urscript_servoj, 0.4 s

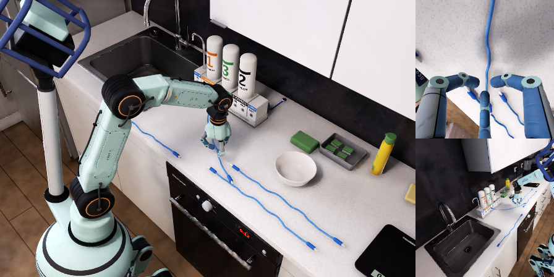R joints 5 9 99 1 61 45, 445 -38 955, 0 0 -100, 63 -78 0, 22, tips 0 -19 132, 17 10 132, -16 10 132. Torso joints 160. Base. Camera -201 -886 2080, 41 58 -71, 81 -58 0
servoj([0.0874, 0.1619, 1.7297, 0.0216, 1.0587, 0.7922])
rq_move(215)
set_thumb([0.000, -0.019, 0.132])
set_index([0.017, 0.010, 0.132])
set_middle([-0.016, 0.010, 0.132])
set_torso([0.160])
set_base([0.000, 0.000, 0.0000])

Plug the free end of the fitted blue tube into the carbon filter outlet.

servoj([0.0927, 0.1604, 1.7384, 0.0219, 1.0516, 0.8374])
rq_move(214)
set_index([0.016, 0.009, 0.132])
set_middle([-0.017, 0.010, 0.132])
